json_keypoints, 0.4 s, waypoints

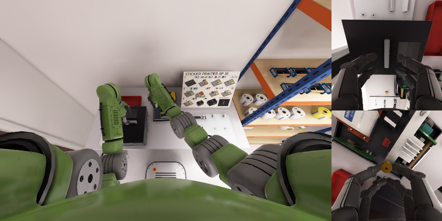R 558 76 113, 0 0 -100, -80 -61 -1, 19, tips 19 -18 146, 18 18 147, -18 5 146, -18 -6 146. L 413 254 188, 0 0 -100, 100 0 0, 46, tips 18 31 147, 18 -31 146, -18 -31 147, -18 31 146. Base. Head 0 60. Camera 100 1 827, 50 0 -87, 0 -100 0
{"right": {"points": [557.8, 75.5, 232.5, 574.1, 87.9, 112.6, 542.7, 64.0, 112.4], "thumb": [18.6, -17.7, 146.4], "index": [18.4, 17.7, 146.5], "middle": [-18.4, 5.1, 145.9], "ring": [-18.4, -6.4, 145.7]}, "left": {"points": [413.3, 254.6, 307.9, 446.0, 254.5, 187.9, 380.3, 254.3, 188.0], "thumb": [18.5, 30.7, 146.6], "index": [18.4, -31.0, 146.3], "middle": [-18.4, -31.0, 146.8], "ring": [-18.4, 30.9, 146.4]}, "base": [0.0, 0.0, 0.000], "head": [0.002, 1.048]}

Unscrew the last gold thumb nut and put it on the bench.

{"right": {"points": [554.6, 72.9, 232.7, 561.7, 83.2, 112.7, 547.7, 62.9, 112.7], "thumb": [18.3, -10.8, 143.7], "index": [18.4, 5.4, 142.5], "middle": [-18.4, -5.1, 141.4], "ring": [-18.4, 3.9, 141.2]}, "left": {"points": [413.2, 254.5, 307.9, 446.5, 254.6, 187.9, 379.9, 254.4, 187.9], "thumb": [18.5, 30.9, 146.6], "index": [18.4, -31.9, 146.0], "middle": [-18.4, -31.7, 146.5], "ring": [-18.4, 31.2, 146.1]}, "base": [-0.1, 0.1, 0.000]}
